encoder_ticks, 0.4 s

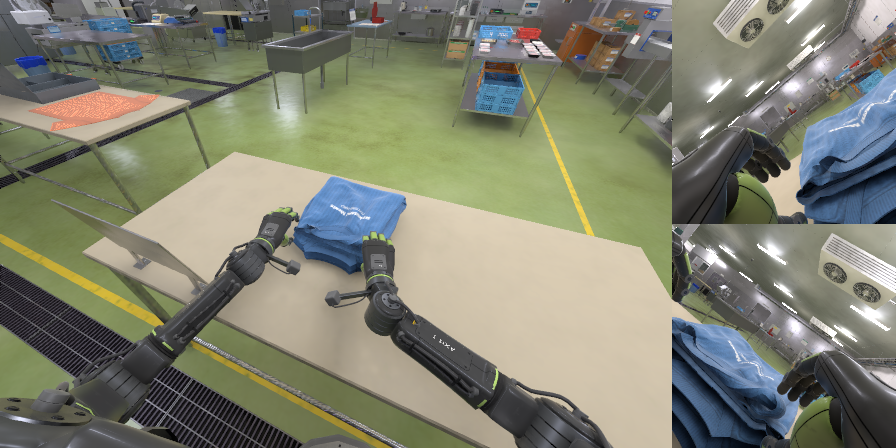R joints 35 13 -67 93 -36 -56 76, 559 51 906, 66 14 -74, 72 16 67, 46, tips 15 16 124, 21 77 125, 4 78 125, -13 78 121, -28 80 109. L joints 11 35 -20 98 -12 -26 49, 598 283 906, 67 -2 -74, -74 1 -67, 47, tips 15 -16 124, 21 -78 125, 4 -78 125, -12 -78 121, -28 -80 109. Torso joints 463. Base. Head 14 43. Camera 103 22 1438, 71 18 -68, 25 -97 0
2447,2195,1283,3106,1639,1416,2909,46,15,16,124,21,77,125,4,78,125,-13,78,121,-28,80,109,2178,2443,1825,3163,1914,1752,2607,47,15,-16,124,21,-78,125,4,-78,125,-12,-78,121,-28,-80,109,463,0,0,2048,2212,2537

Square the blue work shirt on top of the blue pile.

2478,2194,1298,3161,1748,1353,2821,46,15,16,124,21,77,125,4,78,125,-13,78,121,-28,80,109,2225,2514,1775,3221,2008,1653,2606,47,15,-16,124,21,-78,125,4,-77,125,-12,-78,121,-28,-80,109,463,0,0,2048,2213,2537
